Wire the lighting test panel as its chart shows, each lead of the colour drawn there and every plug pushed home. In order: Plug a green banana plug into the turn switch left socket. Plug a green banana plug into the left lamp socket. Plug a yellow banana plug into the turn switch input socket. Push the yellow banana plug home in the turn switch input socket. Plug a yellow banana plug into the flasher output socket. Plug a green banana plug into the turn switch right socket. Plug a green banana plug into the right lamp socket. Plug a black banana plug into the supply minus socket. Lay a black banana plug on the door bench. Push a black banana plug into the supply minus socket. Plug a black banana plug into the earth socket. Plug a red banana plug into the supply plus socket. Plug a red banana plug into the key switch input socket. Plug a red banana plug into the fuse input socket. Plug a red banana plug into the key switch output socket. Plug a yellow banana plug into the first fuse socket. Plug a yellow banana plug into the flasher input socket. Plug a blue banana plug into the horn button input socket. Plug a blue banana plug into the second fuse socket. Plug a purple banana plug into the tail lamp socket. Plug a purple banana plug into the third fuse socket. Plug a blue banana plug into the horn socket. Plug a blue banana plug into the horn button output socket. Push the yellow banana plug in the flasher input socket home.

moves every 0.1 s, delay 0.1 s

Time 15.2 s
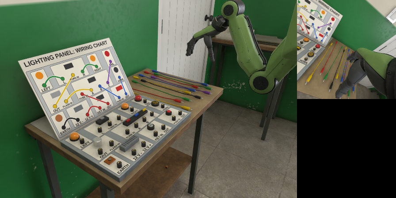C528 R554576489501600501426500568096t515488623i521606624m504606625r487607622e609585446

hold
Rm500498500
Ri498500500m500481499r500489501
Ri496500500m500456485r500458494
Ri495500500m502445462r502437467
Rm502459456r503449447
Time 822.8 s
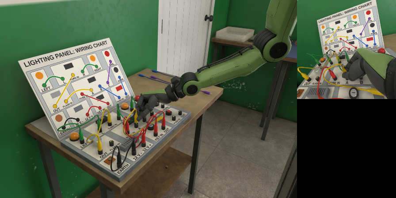C528 R489613427446568450432500573000t515537625i516557627m507545563r490544555e599549432

R501508500
R501509500
R501510500
R501510500
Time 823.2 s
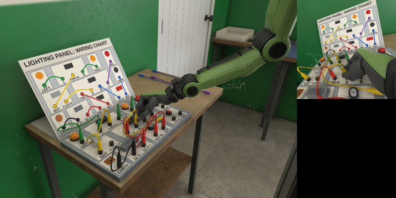C528 R489614427446567450432500573000t516537625i516557627m507545563r490544555e598549432

R501509500
R501510500
hold
R501510500
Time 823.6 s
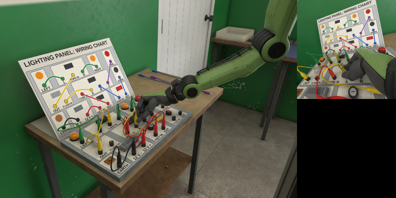C528 R489615427445567450432499573000t516537625i516557627m507545563r490544555e597549432

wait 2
R501509500
R501508500
R502506500
R502504500
R502502500
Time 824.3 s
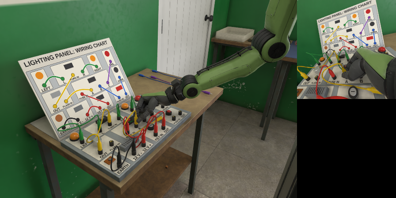C528 R489615427446567450432499573000t516537625i516557627m507545563r490544555e598549432

R502501500
R502500500
hold
hold
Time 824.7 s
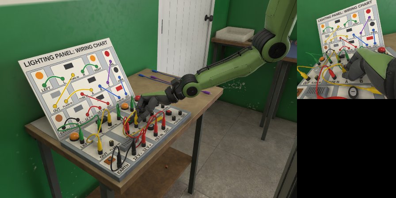C528 R489614427446568450432500573000t515537625i516557627m507545563r490544555e598549432

Rt503530487i506467484
Rt502522491i504476489m500500502r500499503
Rt501505497i501494496m500499506r500499505
Rt500493499i498509499m500497509r500497508
Rt499492500i498509499m499499508r500499506
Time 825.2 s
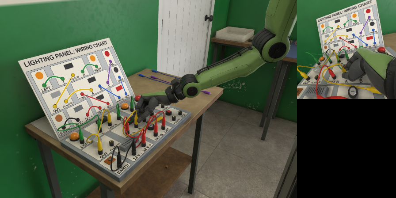C528 R489615427446568450432500573000t515536624i517558626m507544567r490542559e599549432

R501499500t499491500i498508499m500499504r500499505
Rt500496500i499504499m500500502r500499503
Ri500501500m500500502
Ri500499500
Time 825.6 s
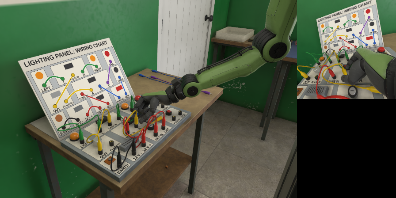C528 R490614427447568450432500573012t515528624i515566625m507543573r490540565e599549432

hold
Ri500499500
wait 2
R500498501500500501500
R501494503501500502500
R504488505501499505500
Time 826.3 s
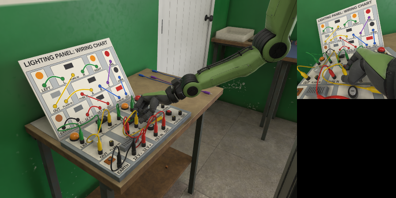C528 R489614427446568450432500573011t515528624i515565625m506543574r490540566e599549432

R508482506501498507500
R510475507502498509500
R512471509503497509500
R515469513504497504500
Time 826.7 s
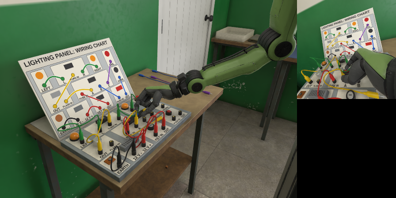C528 R492606430441564450430492571011t515528624i515565625m506543574r490540566e605548436

R518471517506498497500
R520475519508498492500
R522480520509498489500
R525485520509499487500
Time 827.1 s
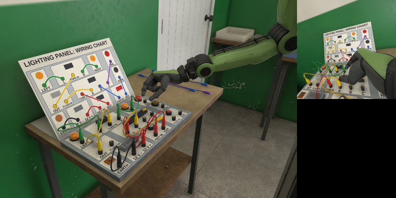C528 R500594436445569453427488568011t515528624i515565625m506543574r490540566e617545445

R527490519509500485500
R529495519510500484500
R529499520510501484500
R529502521509502484500
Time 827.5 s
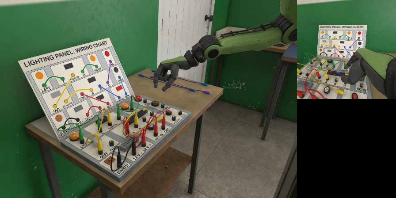C528 R512591445462585464425494566011t515528624i515565625m506543574r490540566e624539457

R528504521509503484500
R527504521509503484500
R527503520508504484500
R528502520508505485500
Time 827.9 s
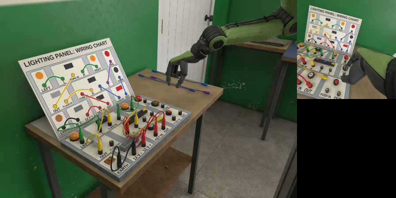C528 R525593455482596477427503568011t515528624i515565625m506543574r490540566e627533465

R528502521508505484500
R528503522508506484500
R528503522508507485500
R528503521507508485500
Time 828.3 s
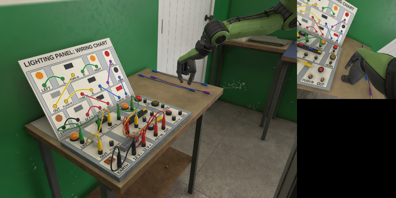C528 R538595464503599489435511575011t515528624i515565625m506543574r490540566e627530470

R528502520507508485500
R529501520507509485500
R529501520507509485500
R529501520507509485500
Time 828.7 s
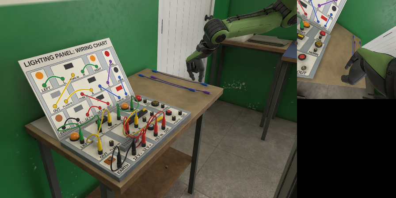C528 R551596474524597497447515584011t515528624i515565625m506543574r490540566e627528472

R529500521507509485500
R528500521507510486500
R528500520507511487500
R528501520507511487500
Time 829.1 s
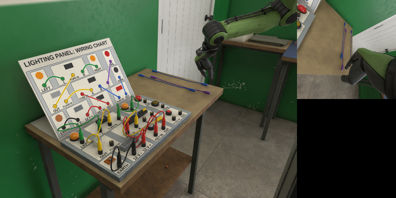C528 R565597483544590503463515592011t515528624i515565625m506543574r490540566e626527474

R528501519507511487500
R527502519507511487500
R527503519507512487500
R527505519507512488500
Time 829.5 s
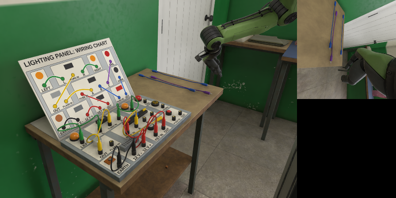C528 R578597491560580503481511598011t515528624i515565625m506543574r490540566e625527474

R527507518507513489500
R526509516506513490500
R523511513505512492500
R519511510504510494500
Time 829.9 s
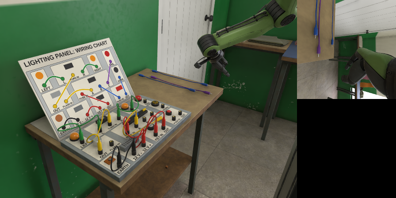C528 R590600499573568497502502600011t515528624i515565625m506543574r490540566e622529474

R514511507503508496500
R510508505502506497500
R506504503
R503502501501501500500
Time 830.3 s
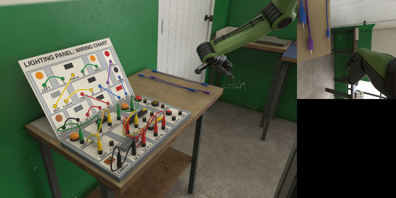C528 R597605502577563491514497599011t515528624i515565625m506543574r490540566e619531472

hold
R500500500500500500500
hold
hold
B500500505
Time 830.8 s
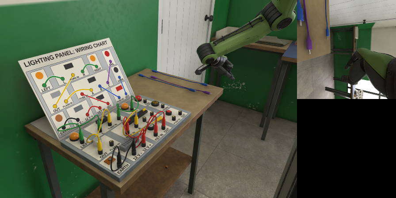C528 R598605503577563490515496599011t515528624i515565625m506543574r490540566e619531472

B500500514
B500500525
R499499499 B500500535
B500500544
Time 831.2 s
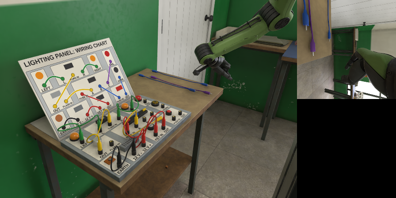C528 R594605502577563493511496599011t515528624i515565625m506543574r490540566e616531472

B500500552
B500500559
B500500566
B500500572
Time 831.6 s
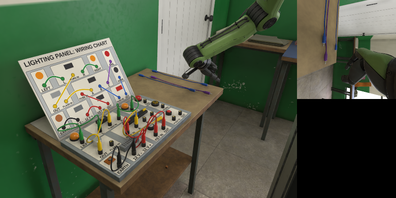C528 R576605497578563505496496600011t515528624i515565625m506543574r490540566e603531470

B500500576
B500500579
B500500581
R499499499 B500500582
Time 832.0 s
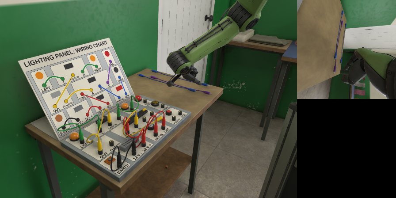C528 R551605484575563522474496597011t515528624i515565625m506543574r490540566e583531465

B500500582
R500500500 B500500580
B500500576
B500500571
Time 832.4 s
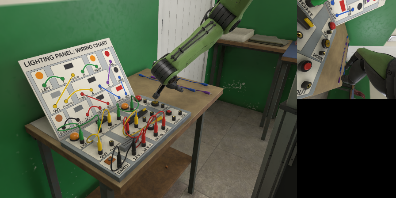C528 R528605465567563539452496588011t515528624i515565625m506543574r490540566e564531453

B500500566
B500500560
B500500552
B500500543
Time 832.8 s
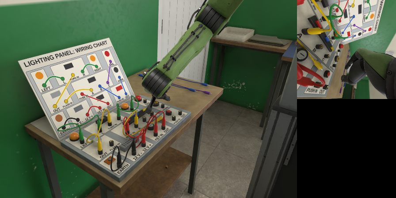C528 R513605445558563552435496576011t515528624i515565625m506543574r490540566e550531441

B500500534
R501500501 B500500525
B500500515
R501500501
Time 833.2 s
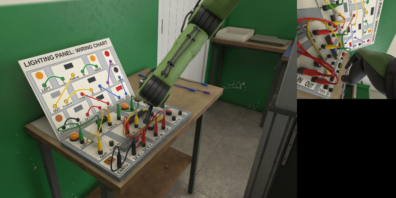C528 R507605433552563558427496569011t515528624i515565625m506543574r490540566e544531434

hold
hold
hold
hold
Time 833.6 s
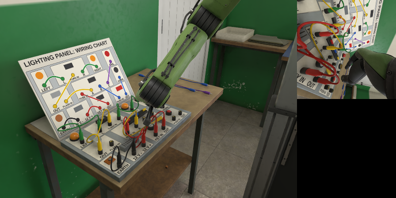C528 R506605433551563559427496568011t515528624i515565625m506543574r490540566e544531433

R500502500
R501506502499500500500t501505499i501494499m500500499r500500499
R502511504498501501500t500502500i500499500m500501500r500501500
R503516506498501501500t501506499i501494499m500500499
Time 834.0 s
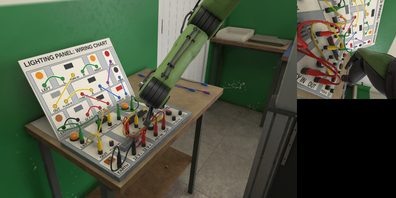C528 R507607433551563558427497568008t515530624i516563625m506543574r490540565e544532433

R503518506497501501500t499499501i499502501m500500501r500500501
R503519506497501501500t500504499i500495499m500500499r500500499
R503518505497501501500t499497501i499503501m500500501r500499500
R503516505497500502500
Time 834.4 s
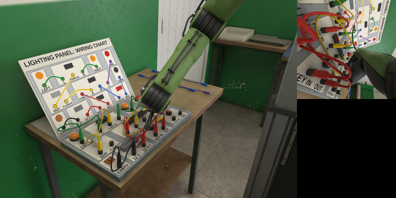C528 R508615436552566554428499570004t515532623i516560625m506543574r490541565e546533432

R502514503496500503500t500497501r500500501
R501512501495500504500
R500510499496500504500
R500507500497500503500
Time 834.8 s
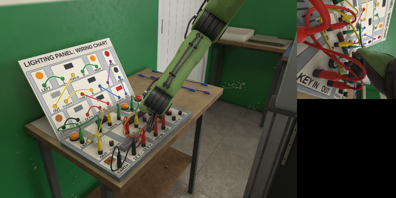C528 R508621437549572550429500570009t515530624i515564626m506543575r490540566e547534431

R500505501498500502500
R500503501
hold
hold
R500501499
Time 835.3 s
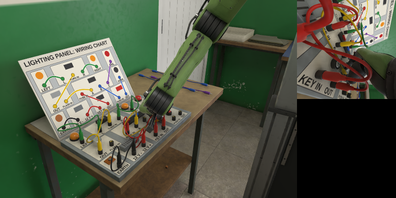C528 R508623437547574548429500570009t515530624i515564626m506543575r490540566e548534432

R500502499499500500500t500505500i501494500
Rt500506500
Ri501492500
Rt500505500i501490499
Rt500505500i501489499
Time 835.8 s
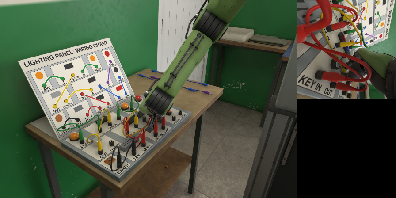C528 R508623437547574548429500570003t515535624i515562627m506543575r490540566e548534432

Rt501504499i502489497m500500499
Rt502515494i504479492m500500497r500500497
Rt503525489i506470486
Rt503528487i506469485m500500497r500500497
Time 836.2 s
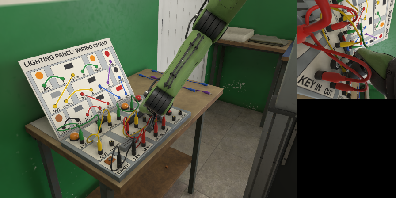C528 R508623437547574548429500570000t515536624i516559627m506543573r490540565e548534432

Ri506468484m500500497r500500497
Rm500500497r500500497
Rm500500497r500500497
Rm500500497r500500497
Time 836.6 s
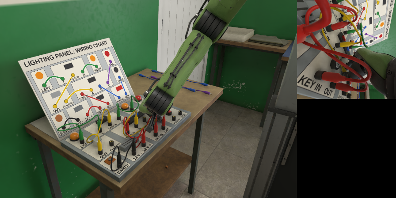C528 R508623437547574548429500570000t515537624i516559627m507544569r490540561e548534432

hold
Rm500500497r500501497
hold
Rm500500497
Rm500501498r500501499
R501502499
R501500499500500499500
R501497499501500499500
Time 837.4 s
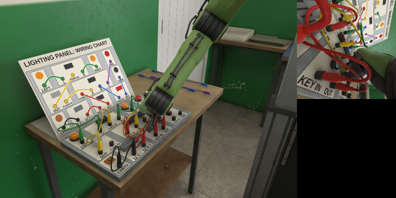C528 R508623437547574548429500570000t515537624i516559627m507545564r490542556e548534432

R501493499502501499500t503524490i505471487m500501499r499501499
R500489500503501499500t502516494i503480492
R499488501504500499500t501513496i502483494
R499488501504500499500
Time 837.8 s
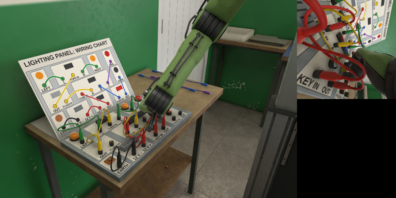C528 R508620437548572550429498570000t515537624i516558627m507545563r489543556e548533432

R499489500504501499500
R499492499i503483494
R499495500502500499500
R500497501
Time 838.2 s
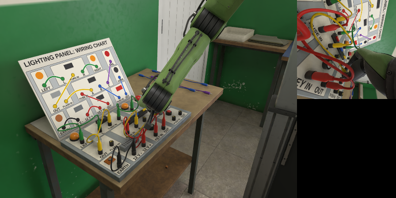C528 R508615437549569553430496571001t515535625i516557626m507546563r489543555e546533433

hold
hold
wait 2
R500497500499499501500
R500494500499496501500
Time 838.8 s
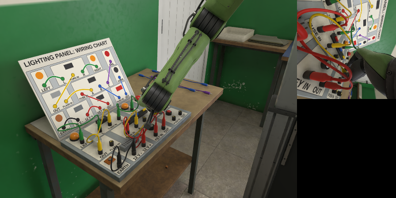C528 R508615437550568554429496571001t515535625i516557626m507546563r489543555e546533433

R500487501498493501500
R501481502497489501500
R501475501496486501500
R501471500496483501500t502517494i504480493
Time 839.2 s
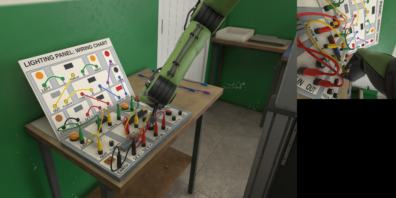C528 R507609438543570557423496563001t515535625i516557626m507546563r489543555e547528440

R500471497495482500500t501516494i503482493
R498472493495482500500t502519493i502479491
R495474489495482500500t503517494i499481492
R492476486495482499500t504517495i502483494
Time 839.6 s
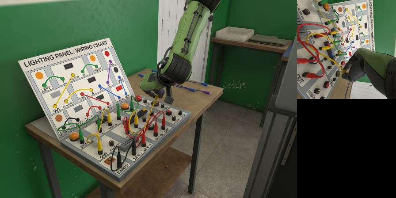C528 R506597436527575561409499541001t514535624i517557626m507546563r489543555e545514452

R490479484495482499500t504515495i503485494
R489482482495482499500t503515495i503484494
R487484480495482499500
R486486479495482499500
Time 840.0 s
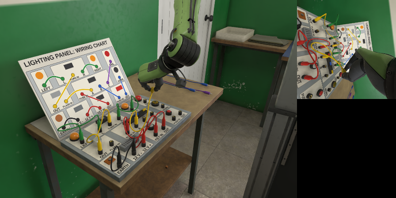C528 R502588429511579560401502515001t516535625i517557626m507546563r489543555e535501456

R484489476495482498500
R483492474495482498500
R481496473494483497500
R480500473492483497500
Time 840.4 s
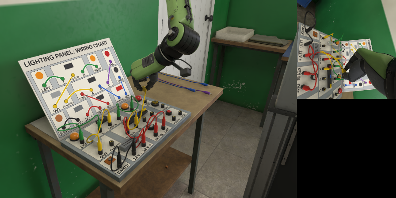C528 R495583418497584555401505487001t516535625i517557626m507546563r489543555e523489453

R478505474491485496500
R477509476490487495500t502518494i502481493
R478512479489489494500t502516495i502483494
R480512482488492494500t502519493i504480492
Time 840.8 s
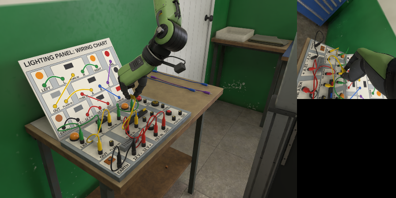C528 R486585406491590543407508465001t516535625i516557626m507546563r489543555e512481447

R481512485488495494500t502522492i504477490
R482510487487497493500t503524490i504474488
R484510490486498493500t504527488i502472486
R485509492485500493500t505530487i503470485
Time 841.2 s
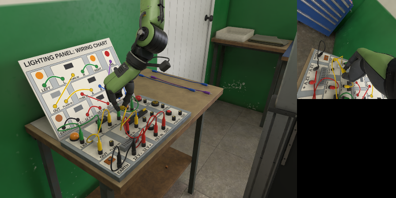C528 R478590399497597525411509455001t515535624i519556626m507546563r489543555e509479443

R486509495484502492500t505529487
R488507498483504492500t505526489i505473487
R489507500483505493500t505528488i505471486
R490507501483506494500t504521492i504478491
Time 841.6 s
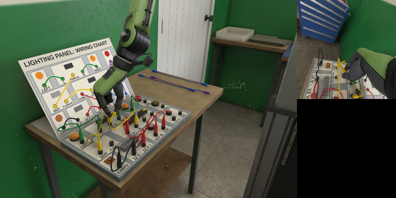C528 R472593396509600502411509455000t515535624i516556626m507546563r489543555e511482445

R492507502483506495500t503515495i503485494
R494507503483507495500
R495507504483508495500t502515495
R496508505483508496500t501514495
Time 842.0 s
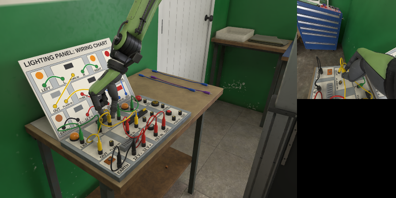C528 R469595396516596477408506461001t517535624i517557626m507546563r489543555e518491449

R497510505484508496500
R499511505484509496500
R500512505484510496500
R501513505484509497500
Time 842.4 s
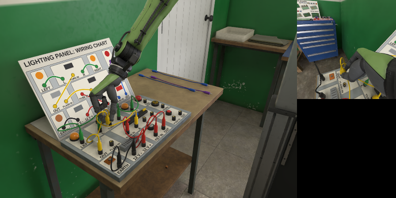C528 R468598398518586452404504472001t517535624i517557626m507546563r489543555e526503449

R503513504485509497500
R503513503486508497500
R503511502489507498500
R502508501492506498500
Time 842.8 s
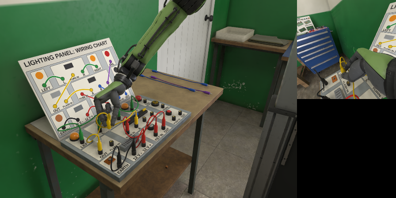C528 R468602399514572432401504484001t517535624i517557626m507546563r489543555e533516444

R501505500495504499500
R501504500497502500500
R501502500498501500500
hold
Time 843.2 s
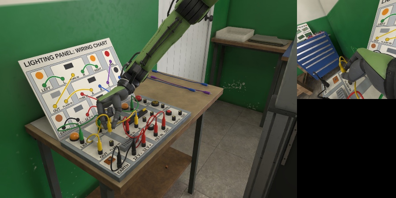C528 R468605399511565425401504490001t517535624i517557626m507546563r489543555e535521440

hold
Rt500515495
R500500500
R500502500500501500500
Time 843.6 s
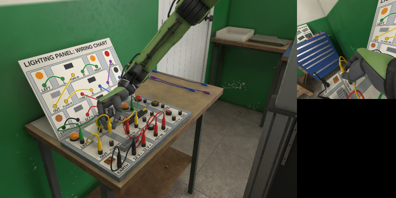C528 R469605399510564424401504490001t517535624i517557626m507546563r489543555e535522439

R500505500
R501508501500502501500
R501510502500503502500
R501510502500503502500
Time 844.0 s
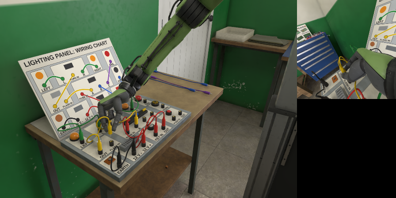C528 R469607400508564424400503492001t516535624i517557626m507546563r489543555e535524438

R502509501501503502500
R501507500501503502500
R501505500
R500503500
